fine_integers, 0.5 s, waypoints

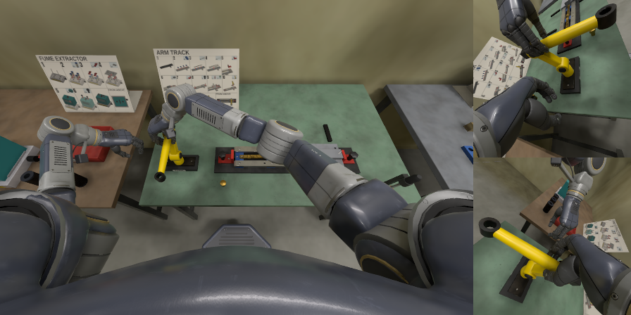R 461 273 191, 0 0 -100, 0 100 0, 26, tips 15 26 125, 24 67 126, 6 68 126, -9 40 66, -22 39 60. L 443 430 133, 0 0 -100, -50 86 1, 32, tips 15 -23 125, 24 -70 125, 6 -70 126, -10 -40 66, -21 -39 59. Base. Head 0 62. Camera 98 4 745, 47 0 -88, 0 -100 0
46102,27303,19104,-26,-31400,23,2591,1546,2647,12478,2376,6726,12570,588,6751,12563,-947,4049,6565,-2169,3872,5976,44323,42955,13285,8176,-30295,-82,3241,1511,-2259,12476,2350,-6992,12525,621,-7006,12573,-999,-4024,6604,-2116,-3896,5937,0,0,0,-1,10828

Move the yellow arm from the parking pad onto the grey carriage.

46194,27195,19163,-159,-31409,28,765,1657,4768,11786,2241,5593,12230,544,5615,12083,-997,4049,6315,-2069,3972,5776,44323,42876,13314,8045,-30338,-109,3349,1509,-2250,12469,2352,-6987,12527,623,-7000,12576,-1005,-4037,6601,-2087,-3885,5940,0,-12,-9,118,10699
